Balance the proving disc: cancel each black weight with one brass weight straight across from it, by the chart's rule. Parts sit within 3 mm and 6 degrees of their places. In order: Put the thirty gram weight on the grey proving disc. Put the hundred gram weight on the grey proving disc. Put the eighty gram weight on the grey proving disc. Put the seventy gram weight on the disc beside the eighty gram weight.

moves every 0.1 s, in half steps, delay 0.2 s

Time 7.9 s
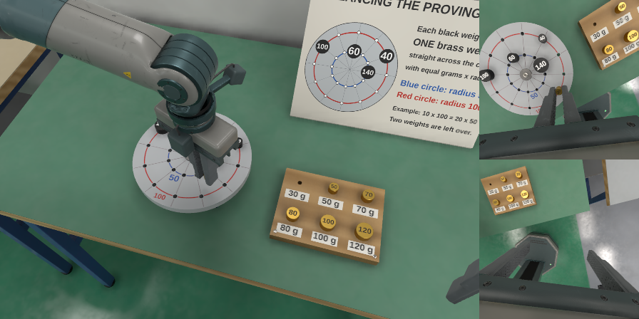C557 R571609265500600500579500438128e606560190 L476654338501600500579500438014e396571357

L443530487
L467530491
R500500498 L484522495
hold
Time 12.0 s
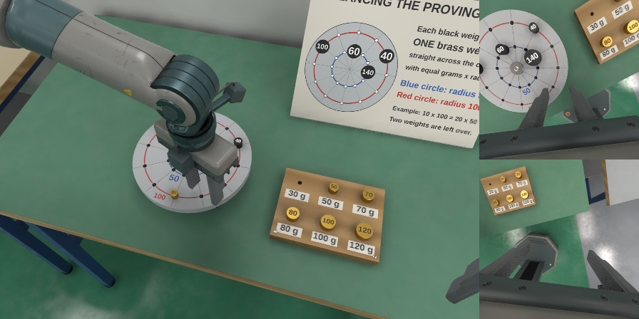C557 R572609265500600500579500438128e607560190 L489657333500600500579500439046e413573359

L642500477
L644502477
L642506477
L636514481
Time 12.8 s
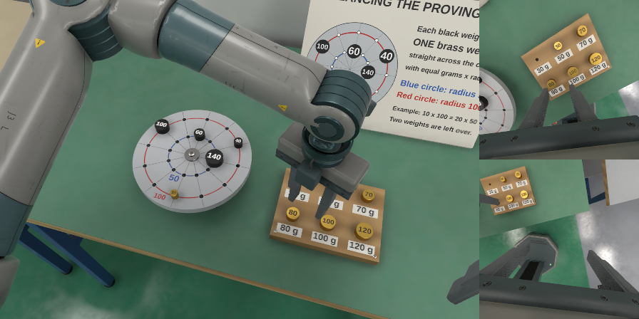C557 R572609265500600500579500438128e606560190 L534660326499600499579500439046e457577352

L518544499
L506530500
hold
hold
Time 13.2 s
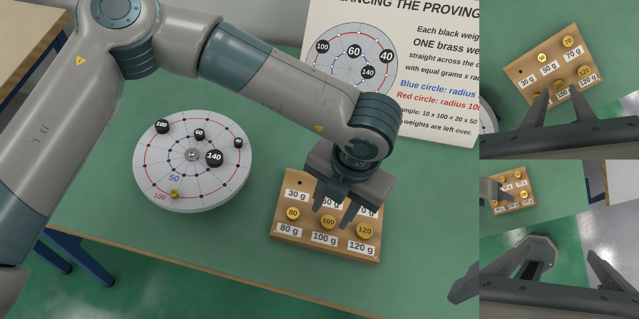C557 R572609265500600500579500438128e606560190 L541668325500600500579500439046e462582351

hold
hold
L496504500
L496512500
L496524500
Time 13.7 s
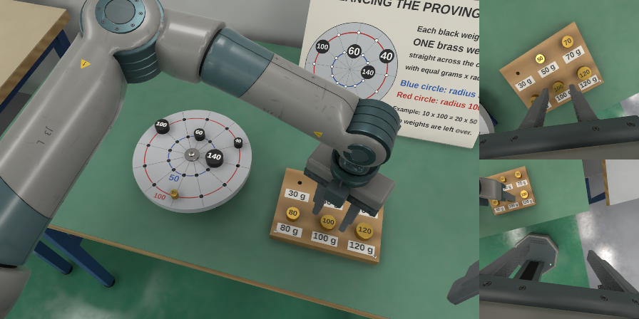C557 R572609265500600500579500438128e606560190 L541669325500600500579500439046e462583352

L496532500
L496534500
L496528500
L498520500
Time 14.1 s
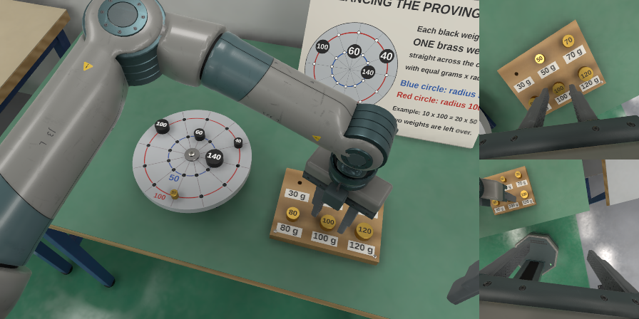C557 R572609265500600500579500438128e606560190 L541673325500600500579500439046e463585352

hold
L498504500500500500460
L496500500500500500460
L496498500500500500460
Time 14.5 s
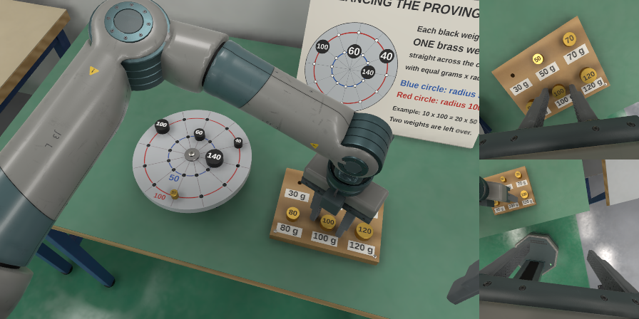C557 R572609265500600500579500438128e606560190 L541677325500600500579500439046e463587352

L496498500500500500490
L498498500500500500490
L498498500500500500490
hold
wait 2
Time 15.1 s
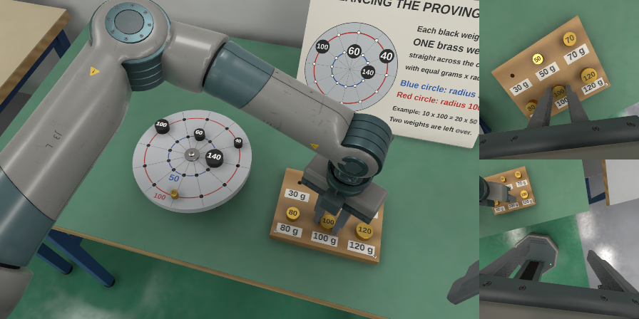C557 R572609265500600500579500438128e606560190 L541677325500600500579500439029e463587352

hold
L498492498
L498480498
L496460500
L494436500
L482414505
L463398511
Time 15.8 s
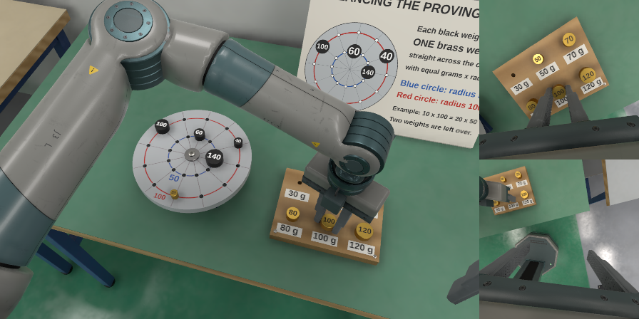C557 R572609265500600500579500438128e606560190 L541674325500600500579500439029e462585352

L434404521
L405422531
L383450539
L368474544
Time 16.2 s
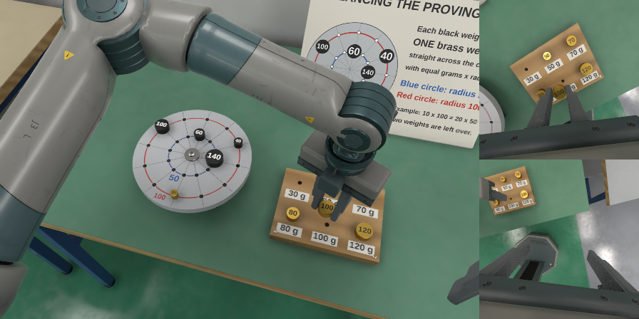C557 R572609265500600500579500438128e606560190 L535659327501600500579500439029e452577354

L364488545
L364496543
L370500542
L379502539
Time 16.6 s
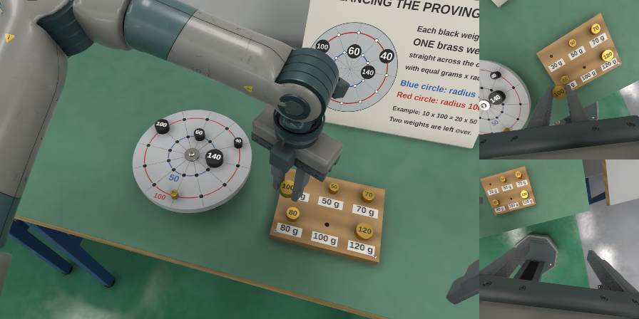C557 R572609265500600500579500438128e606560190 L515654334501600500579499439029e431576360

L397510532
L420520526
L445528516
L467530507
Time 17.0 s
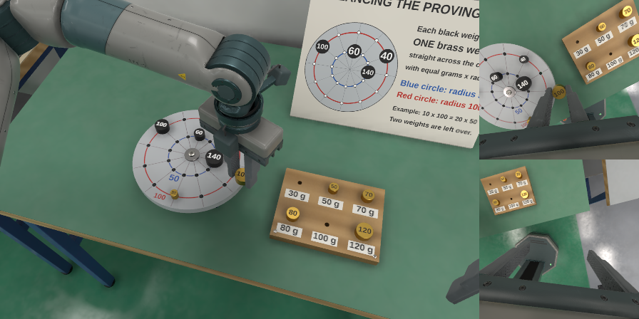C557 R571609265500600500579500438128e607560190 L496655340501600500579499439029e412580361

L486524503
L494514500
hold
hold
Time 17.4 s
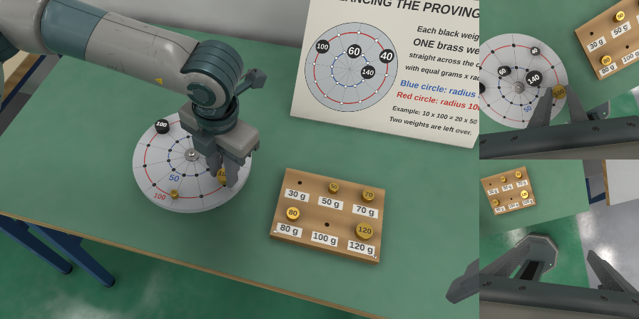C557 R572609265500600500579500438128e607560190 L491660342500600500579500439029e408583362

hold
hold
L498502498
L498506498
L498510498
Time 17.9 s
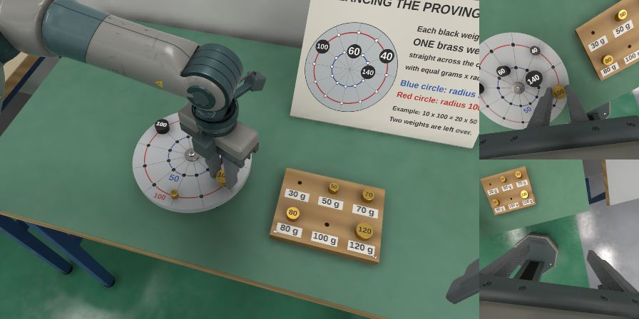C557 R571609265500600500579500438128e606560190 L491660342500600500579500439029e408583362

L498510498
L498510498
L498510498
L500510498
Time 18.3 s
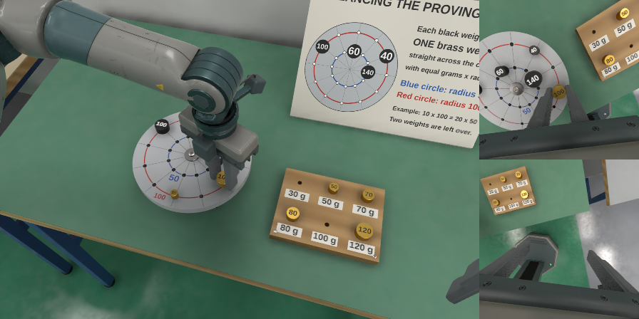C557 R571609265500600500579500438128e606560190 L490662342500600500579500439029e408584362

L500510500
L500510500
L498510498
L498506498
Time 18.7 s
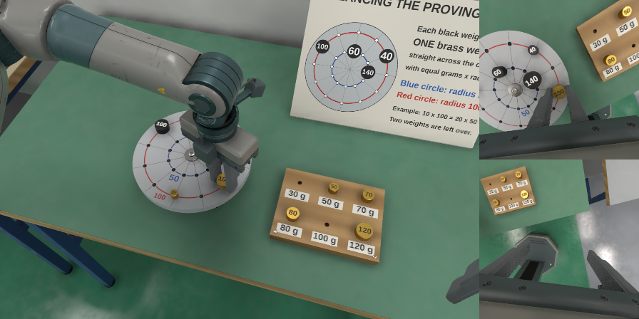C557 R571609265500600500579500438128e606560190 L491664342500600500579500439029e409585363

hold
hold
L498498498500500500513
hold
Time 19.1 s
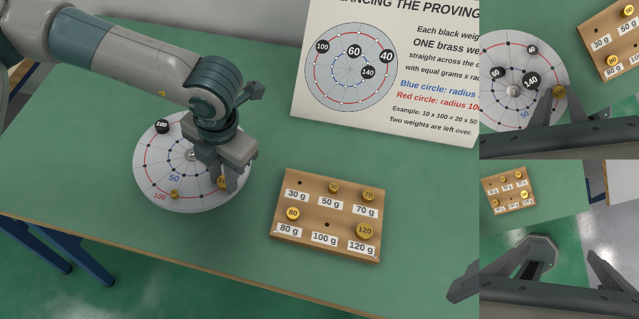C557 R571609265500600500579500438128e606560190 L490665342500600500579500439029e409586363

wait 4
L500492500
L500482500
L508468497
L525456490
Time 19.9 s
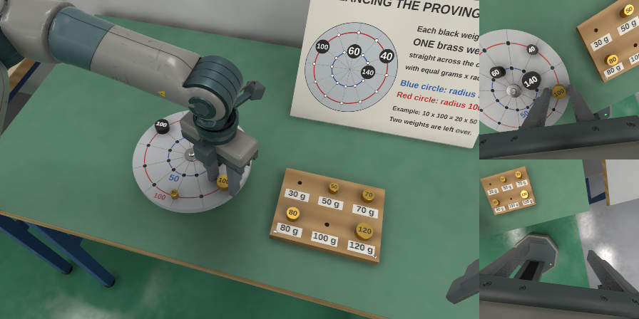C557 R571609265500600500579500438128e606560190 L490665342500600500579500439042e409586363

L552454478
L583466468
L608482458
L622500455
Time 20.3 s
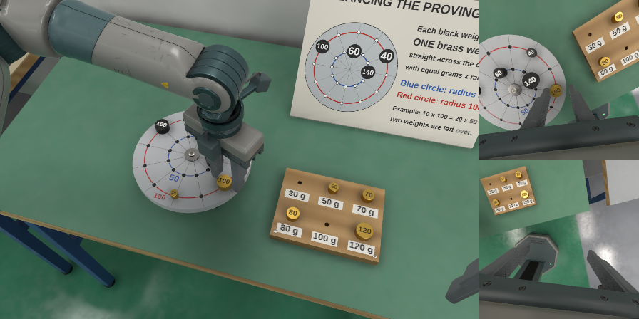C557 R571609265500600500579500438128e606560190 L495659340500600500579500439042e416582362

L618516455
L605530460
L583542466
L556550476
